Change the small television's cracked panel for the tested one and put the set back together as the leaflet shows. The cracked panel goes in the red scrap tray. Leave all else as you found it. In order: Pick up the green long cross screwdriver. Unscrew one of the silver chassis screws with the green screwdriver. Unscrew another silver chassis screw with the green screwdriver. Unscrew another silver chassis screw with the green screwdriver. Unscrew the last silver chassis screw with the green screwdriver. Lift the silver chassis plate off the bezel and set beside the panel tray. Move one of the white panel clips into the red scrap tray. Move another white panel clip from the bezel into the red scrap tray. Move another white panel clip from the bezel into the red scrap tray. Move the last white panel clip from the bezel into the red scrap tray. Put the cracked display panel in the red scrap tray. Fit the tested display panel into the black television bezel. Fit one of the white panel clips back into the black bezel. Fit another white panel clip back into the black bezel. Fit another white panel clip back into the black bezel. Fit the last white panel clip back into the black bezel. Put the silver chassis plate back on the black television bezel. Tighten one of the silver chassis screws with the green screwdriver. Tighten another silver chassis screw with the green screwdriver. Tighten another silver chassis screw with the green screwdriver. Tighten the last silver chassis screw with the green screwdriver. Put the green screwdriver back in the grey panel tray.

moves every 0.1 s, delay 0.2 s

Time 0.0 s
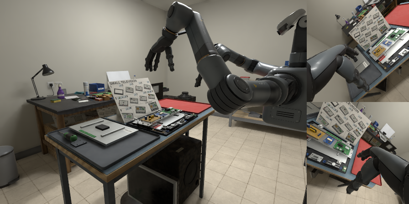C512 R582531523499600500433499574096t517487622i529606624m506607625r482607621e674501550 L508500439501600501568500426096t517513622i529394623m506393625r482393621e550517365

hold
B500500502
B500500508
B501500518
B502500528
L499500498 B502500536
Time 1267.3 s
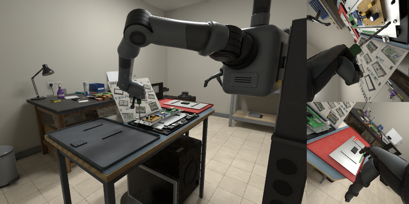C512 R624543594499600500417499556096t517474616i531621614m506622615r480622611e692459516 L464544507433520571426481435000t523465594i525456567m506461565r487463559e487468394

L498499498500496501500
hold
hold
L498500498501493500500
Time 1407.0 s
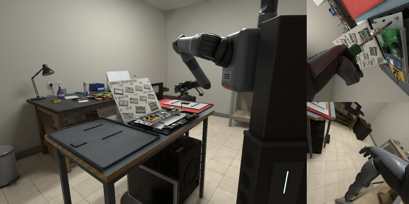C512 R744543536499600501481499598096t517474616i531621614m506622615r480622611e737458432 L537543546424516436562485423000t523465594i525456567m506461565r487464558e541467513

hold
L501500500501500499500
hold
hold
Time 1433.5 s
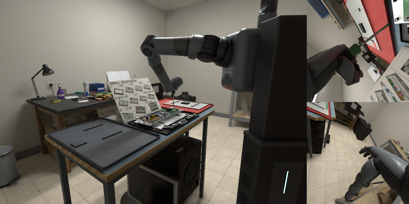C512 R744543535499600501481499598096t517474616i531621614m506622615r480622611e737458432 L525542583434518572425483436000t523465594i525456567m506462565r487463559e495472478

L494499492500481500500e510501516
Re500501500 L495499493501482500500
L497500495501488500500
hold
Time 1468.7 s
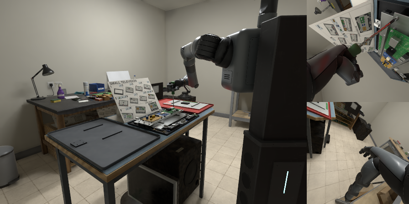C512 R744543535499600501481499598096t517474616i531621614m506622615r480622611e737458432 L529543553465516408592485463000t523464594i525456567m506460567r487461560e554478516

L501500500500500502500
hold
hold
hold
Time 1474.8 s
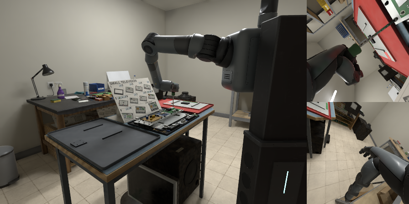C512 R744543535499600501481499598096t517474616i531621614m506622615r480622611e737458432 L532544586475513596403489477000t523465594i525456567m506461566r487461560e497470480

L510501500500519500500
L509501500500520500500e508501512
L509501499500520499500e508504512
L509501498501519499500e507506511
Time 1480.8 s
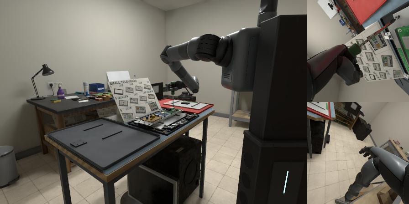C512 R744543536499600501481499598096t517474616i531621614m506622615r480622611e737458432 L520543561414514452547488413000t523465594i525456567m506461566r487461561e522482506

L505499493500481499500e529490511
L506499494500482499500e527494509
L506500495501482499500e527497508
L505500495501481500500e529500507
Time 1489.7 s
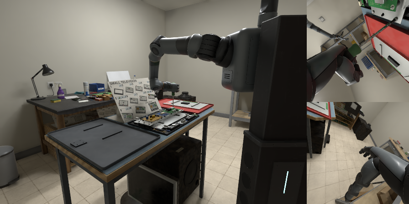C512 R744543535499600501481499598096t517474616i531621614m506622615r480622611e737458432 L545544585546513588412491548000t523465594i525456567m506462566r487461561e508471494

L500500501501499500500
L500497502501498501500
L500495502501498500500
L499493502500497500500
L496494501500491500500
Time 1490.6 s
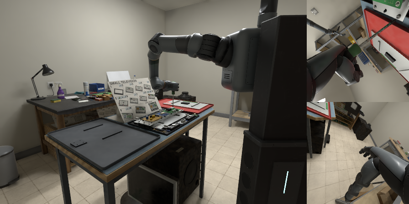C512 R744543536499600501481499598096t517474616i531621614m506622615r480622611e737458432 L542542587533513593407490534000t523464594i525456567m506462566r487460561e505467490

L491500501500482500500
L491500500500482500500
L491500499500481500500
L492500499500481500500
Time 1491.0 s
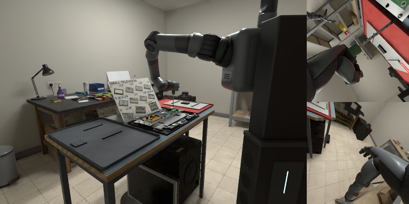C512 R744543536499600501481499598096t517474616i531621614m506622615r480622611e737458432 L538542588506513599401490507000t523464594i525456567m506462566r487460561e500467484

L492500498500482500500
L492500497501482500500
L491499497501482500500e497506495
L492499497500482500500e499504499
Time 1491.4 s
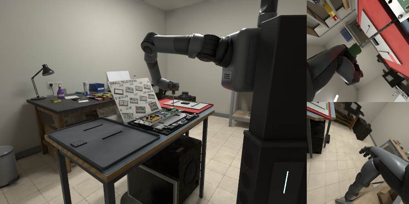C512 R744543535499600501481499598096t517474616i531621614m506622615r480622611e737458432 L533542587478513597403490479000t523464594i525456567m506462566r487460561e496470478

L492498497500482500500e500504501
L492499496501481500500e502504505
L492501496501481500500
L492500495500481500500
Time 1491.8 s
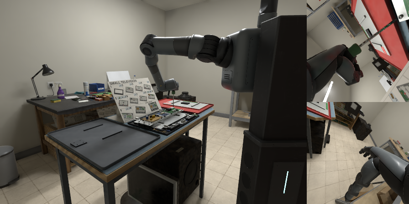C512 R744543536499600501481499598096t517474616i531621614m506622615r480622611e737458432 L528542585453514587412490454000t523464594i525456567m506462566r487460561e495472477

L493500494500481500500
L494499494500481500500m500497498r500502498
L494498493501481500500m500496498r500504497
L495499492501481500500r500505496
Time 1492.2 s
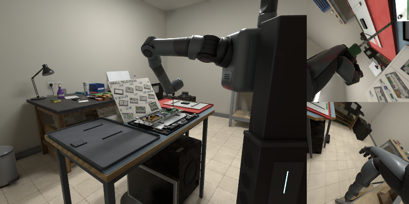C512 R744543536499600501481499598096t517474616i531621614m506622615r480622611e737458432 L524542582430514571428490431000t523464594i525456567m506462566r487460561e496474480

L496500493500482500500r500504496e510505515
L498500496500489500500r500503495e508502511
Lm500498496r500500496
hold
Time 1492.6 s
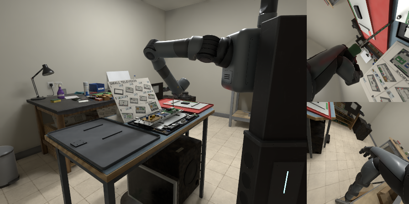C512 R744543535499600501481499598096t517474616i531621614m506622615r480622611e737459432 L521542578414514549450490414000t523464594i525456567m506461567r487464560e499477485

hold
hold
L500499500
L499499498500495500500
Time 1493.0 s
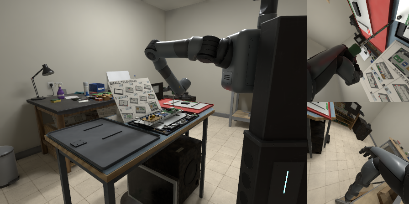C512 R744543535499600501481499598096t517474616i531621614m506622615r480622611e737459432 L520542578412514546452490413000t523464594i525456567m506462567r487465559e500477486

L496500494500488500500
L495501492500483500500
L497500491500482500500
L498500491500481500500
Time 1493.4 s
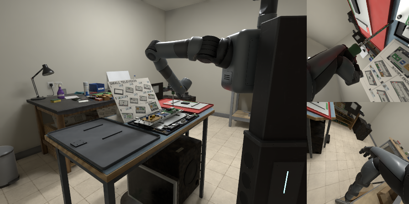C512 R744543535499600501481499598096t517474616i531621614m506622615r480622611e737459432 L519542576409513539460490409000t523464594i525456567m506462567r487465559e501478488

L499499490500481500500
L500499490500481500500
L500500491500481500500e515508514
L501500492500481500500e516507514
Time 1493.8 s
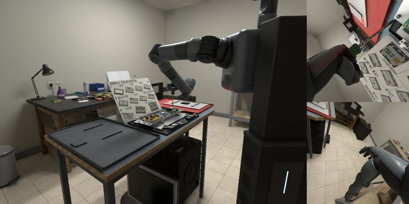C512 R744543536499600501481499598096t517474616i531621614m506622615r480622611e737459432 L518542571402513512486490401000t523464594i525456567m506462567r487465559e506482493

L501500493500481500500
L501501492500482500500
L502500492500482500500
L503501492500482499500e523490518
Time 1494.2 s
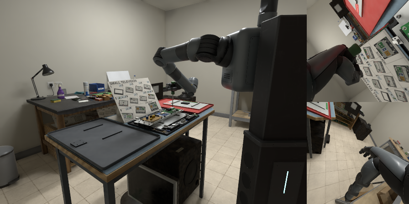C512 R744543535499600501481499598096t517474616i531621614m506622615r480622611e737458432 L518542566402513484515490402000t523464594i525456567m506462567r487465559e512486499

L504501492500482499500e531472524
Re500503499 L504497493500481500500e534471522
Re500502498 L505497493500481500500e533478517
L505497493501481500500e532483514
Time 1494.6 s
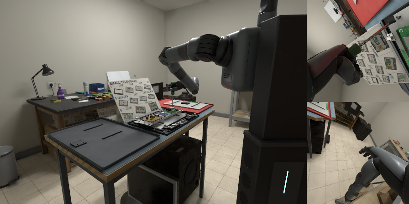C512 R744543535499600501481499598096t517474616i531621614m506622615r480622611e737458432 L520543562410513458541490409000t523464594i525456567m506461567r487465559e522483506

L504499493501481499500e529489511
L505500493501482499500e527494509
L506501493500482499500e529497509
L507501494500482500500e530501508
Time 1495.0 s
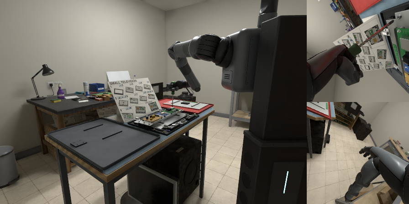C512 R744543535499600501481499598096t517474616i531621614m506622615r480622611e737459432 L523542557426513434565490425000t523464594i525456567m506461567r487465559e536476512

L507500496501482500500e530503506
L506502496500483499500e527507504
L505500497500486499500e523507503
L504499498500489500500e519507502
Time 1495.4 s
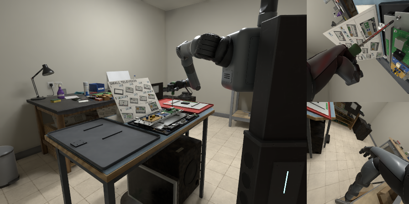C512 R744543535499600501481499598096t517474616i531621614m506622615r480622611e737459432 L526543554447513416583491445000t523464594i525456567m506461567r487465559e548476516

L503498498501492500500e515506501
Re500499501 L502499499501495500500e510503500
hold
L500500499
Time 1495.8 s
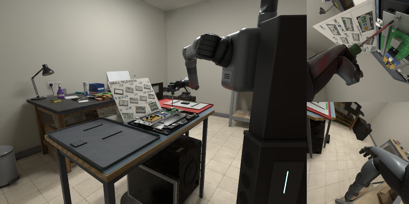C512 R744543536499600501481499598096t517474616i531621614m506622615r480622611e737457432 L529542553463513408592490461000t523464594i525456567m506461567r487465559e557479516

hold
hold
L500500500500500499500
L500500500501500497500
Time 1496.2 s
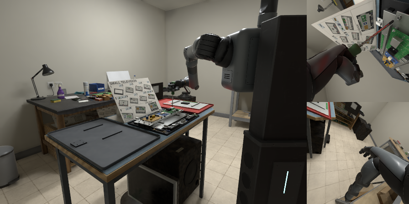C512 R744543535499600501481499598096t517474616i531621614m506622615r480622611e737458432 L529542553464513408592490463000t523464594i525456567m506461567r487465559e558479517

L500500499501500497500
L501499499501500497500
hold
hold
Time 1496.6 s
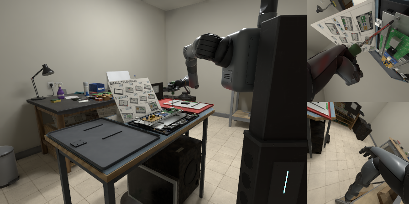C512 R744543536499600501481499598096t517474616i531621614m506622615r480622611e737458432 L529542553464515408592488463000t523464594i525456567m506461567r487465559e557478517

hold
L500502500
L500503500
L500503500
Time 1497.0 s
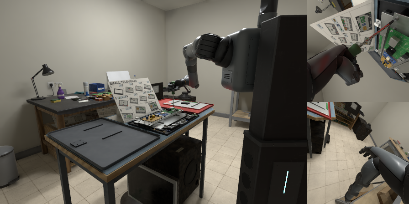C512 R744543536499600501481499598096t517474616i531621614m506622615r480622611e737458432 L530542553465516408592486463000t523464594i525456567m506461567r487465559e557477516

L500503500500500500500
L501503499
L501503499
hold
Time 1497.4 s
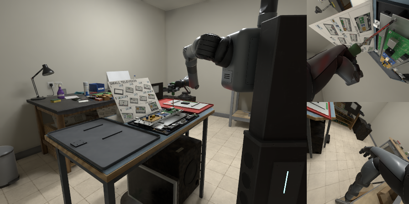C512 R744543535499600501481499598096t517474616i531621614m506622615r480622611e737458432 L530544553465516408592486463000t523464594i525456567m506461567r487465559e557478517

L500501499
hold
hold
L500501501499501500500
L499502501
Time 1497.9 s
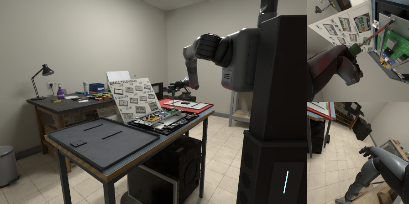C512 R744543535499600501481499598096t517474616i531621614m506622615r480622611e737458432 L530545552465516408592487463000t523464594i525456567m506461567r487465559e557479517

L498502500500503500500m500498497r500497501
L497503501500505500500m500497496r500495502
L497503502499507500500r500494503
L496503502499509499500m500498494r500494503
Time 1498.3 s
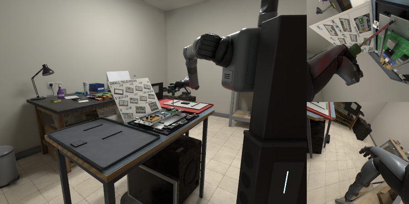C512 R744543535499600501481499598096t517474616i531621614m506622615r480622611e737458432 L529545552463516409591487461000t523464594i525456567m506461567r487465559e557478517

L496503503499511500500m500499493e492491499
L496503504499512500500m500500492r500495501
L495503505499515500500
L493502506499518500500e491485498
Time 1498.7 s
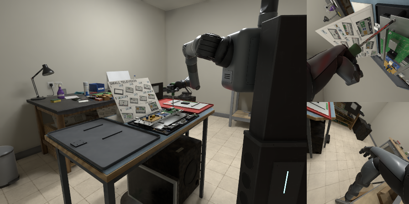C512 R744543535499600501481499598096t517474616i531621614m506622615r480622611e737459432 L527545553451516414585487449000t523464594i525455568m506460568r487462561e555474516

L493502506499519500500e486486497
L494502507499519500500e483490497
L495502508499519499500e482492496
L495503508499519500500e481494495
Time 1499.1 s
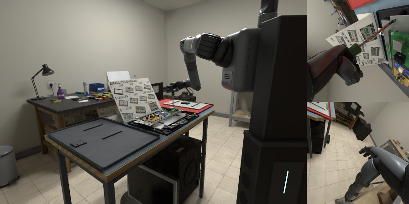C512 R744543535499600501481499598096t517474616i531621614m506622615r480622611e737459432 L524545556432516429570487430000t523464594i525455568m506461567r487462561e551468515

L496503508499519500500e478497495
L496503508499519500500e474499493
L497503509499519500500e473502492
L497502509499519500500e473503491
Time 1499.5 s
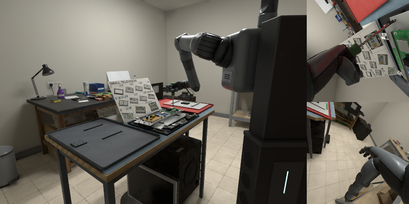C512 R744543535499600501481499598096t517474616i531621614m506622615r480622611e737458432 L521545560415515450548487413000t523464594i525456568m506461567r487462561e542465513

L498502509500519500500e473504490
L498502509500519500500e472505488
L499501508500519500500e472506487
L500501507499519500500e472506485
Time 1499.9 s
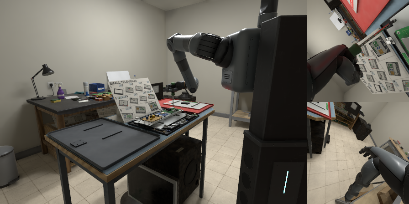C512 R744543535499600501481499598096t517474616i531621614m506622615r480622611e737459432 L519545565404515476522487403000t523464594i525456568m506461567r487462561e530465509

L500501508500519500500e473507484
L500500508500519500500e474507483
L501500508500519500500e473507481
L502500508500520500500m500498497r500501498e475508480
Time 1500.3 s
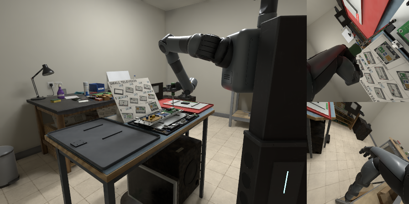C512 R744543535499600501481499598096t517474616i531621614m506622615r480622611e737459432 L518545570401516503495487401000t523464594i525456568m506461567r487461561e519468503

L503500508500520500500m500497497r500503496e476508479
L503500507500518500500r500503495e478508479
L501500504500511500500m500498496r500502494e486505486
Lm500498495r500500494
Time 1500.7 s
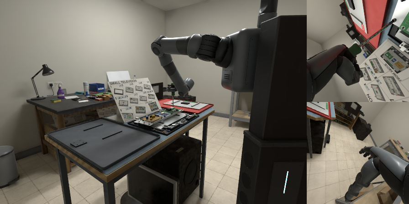C512 R744543535499600501481499598096t517474616i531621614m506622615r480622611e737458432 L519545575406515531467487407000t523464594i525456567m506461567r487462561e508471495

L500500500500501500500m500499494r500498495
hold
L499500500500501500500
L500500502500506500500e495502494
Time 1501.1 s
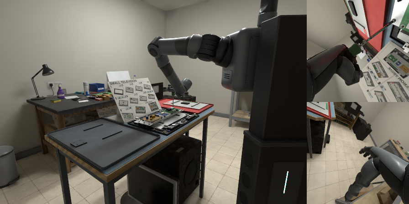C512 R744543535499600501481499598096t517474616i531621614m506622615r480622611e737458432 L520545576410515540458487410000t523465594i525457567m506462567r487464559e505472491

L502500505500511500500e490504488
L503500506500515500500
L504500507500518500500m500497498r500498501
L505500507500520501500r500496502
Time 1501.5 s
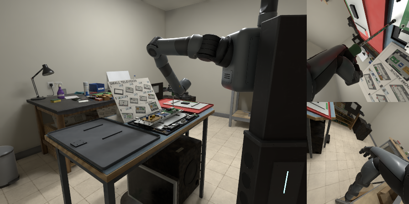C512 R744543535499600501481499598096t517474616i531621614m506622615r480622611e737458432 L521545578413516547451487414000t523465594i525457567m506462567r487464559e502473489

L506500507500520500500r500495502
L507501506500520500500m500497496r500495501e490501485
L507501505500520500500m500498495
L507501503500520500500m500499494r500496498
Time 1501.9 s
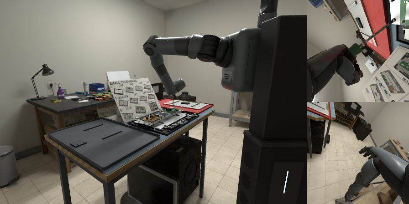C512 R744543535499600501481499598096t517474616i531621614m506622615r480622611e737459432 L524545582430515569429487431000t523464594i525456568m506461568r487462561e498472483

L508501503499520500500
L508501503499519500500
L509501503499519500500
L508501502499520500500
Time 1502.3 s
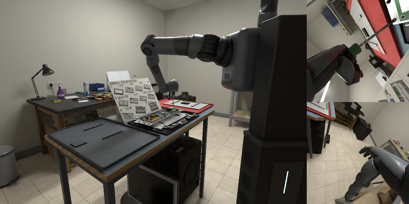C512 R744543535499600501481499598096t517474616i531621614m506622615r480622611e737458432 L528544585452514587412487454000t523464594i525456568m506461567r487461561e496472478

L508501502499520500500
L508502502499519500500e508490511
L509502501499519500500
L509502500499519501500
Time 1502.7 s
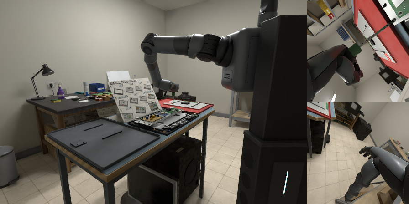C512 R744543535499600501481499598096t517474616i531621614m506622615r480622611e737458432 L533544586479514597403487481000t523464594i525456568m506461567r487461561e496470479

L509502499499519501500
L509502498500520500500e508501512
L509501498500520500500e508504512
L508501497500519500500
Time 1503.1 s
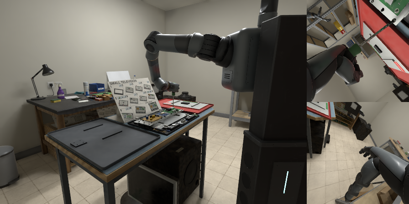C512 R744543535499600501481499598096t517474616i531621614m506622615r480622611e737458432 L538545587507515599401487509000t523464594i525456568m506461567r487461561e500467484

L508501497500518500500
L507501497500516500500
L506501497500514500500
L503501497500508500500
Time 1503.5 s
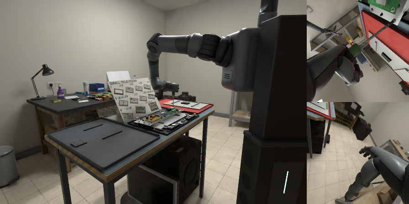C512 R744543535499600501481499598096t517474616i531621614m506622615r480622611e737458432 L543545586535515593408487537000t523464594i525456568m506461567r487461561e504469490

L501501499501503500500
L500501499
hold
hold
